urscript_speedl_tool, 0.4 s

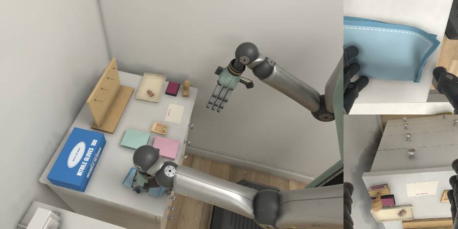R 218 788 683, -24 97 7, -26 0 -97, 126, tips 0 -75 145, 23 74 147, 0 74 147, -23 74 147. L -32 893 316, 7 100 -2, 96 -7 -26, 97, tips 0 54 145, 23 -61 146, 0 -62 146, -23 -52 147. Camera 1714, 3 81 59, 100 -4 0

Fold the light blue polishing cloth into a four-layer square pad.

speedl(in_tool([0.000, 0.000, 0.000, 0.00, 0.00, 0.00]), a=5) # right
rq_move(0) # right
set_thumb([0.000, 0.000, 0.000]) # right
set_index([0.000, 0.000, 0.000]) # right
set_middle([0.000, 0.000, 0.000]) # right
set_ring([0.000, 0.000, 0.000]) # right
speedl(in_tool([0.000, 0.000, 0.000, 0.00, 0.00, 0.00]), a=5) # left
rq_move(48) # left
set_thumb([0.000, 0.000, 0.000]) # left
set_index([0.000, 0.008, 0.001]) # left
set_middle([0.000, 0.015, 0.003]) # left
set_ring([0.000, -0.003, 0.000]) # left
